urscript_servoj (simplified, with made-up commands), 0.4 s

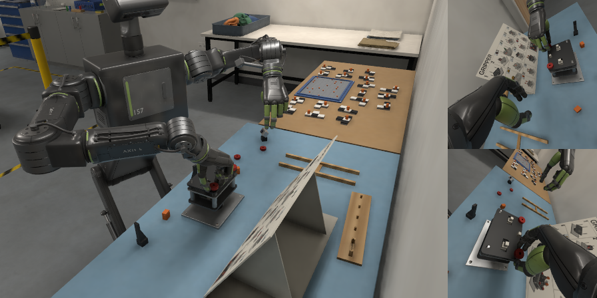R joints 90 30 -89 96 111 -59 -37, 436 0 135, 0 0 -100, -12 99 0, 26, tips 15 26 124, 24 67 125, 6 67 125, -10 40 66, -21 39 59. L joints 128 87 -111 132 96 -65 10, 365 271 214, 1 0 -100, -80 60 0, 30, tips 16 -24 124, 23 -69 126, 6 -69 126, -9 -40 66, -21 -39 60. Torso joints 373. Base. Camera 1053 -429 673, -69 52 -50, 61 79 -2
right: servoj([1.5629, 0.5294, -1.5602, 1.6774, 1.9404, -1.0348, -0.6505])
right: rq_move(186)
right: set_thumb([0.015, 0.026, 0.124])
right: set_index([0.024, 0.067, 0.125])
right: set_middle([0.006, 0.067, 0.125])
right: set_ring([-0.010, 0.040, 0.066])
right: set_little([-0.021, 0.039, 0.059])
left: servoj([2.2380, 1.5141, -1.9385, 2.2962, 1.6838, -1.1270, 0.1702])
left: rq_move(176)
left: set_thumb([0.016, -0.024, 0.124])
left: set_index([0.023, -0.069, 0.126])
left: set_middle([0.006, -0.069, 0.126])
left: set_ring([-0.009, -0.040, 0.066])
left: set_little([-0.021, -0.039, 0.060])
set_torso([0.373])
set_base([0.000, 0.000, 0.0000])

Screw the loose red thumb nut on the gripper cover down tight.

right: servoj([1.5181, 0.4717, -1.5095, 1.5627, 2.0335, -1.1818, -0.9321])
right: rq_move(204)
right: set_thumb([0.015, 0.027, 0.124])
right: set_index([0.024, 0.061, 0.125])
right: set_middle([0.006, 0.063, 0.126])
right: set_little([-0.022, 0.039, 0.059])
left: servoj([2.2394, 1.5134, -1.9372, 2.2971, 1.6847, -1.1285, 0.1720])
left: rq_move(177)
left: set_thumb([0.016, -0.025, 0.124])
left: set_middle([0.006, -0.069, 0.125])
left: set_ring([-0.010, -0.039, 0.065])
left: set_little([-0.021, -0.039, 0.059])
set_base([0.000, 0.000, 0.0003])
